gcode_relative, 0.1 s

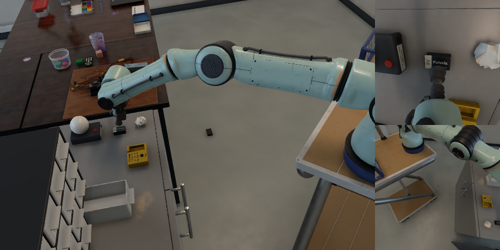R 399 -864 45, 4 -22 -97, -85 50 -15, 0. Camera 981 -50 858, -57 -49 -66, -58 81 -9

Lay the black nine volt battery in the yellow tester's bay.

G91 G1 X-0.3 Y-1.3 Z-2.3
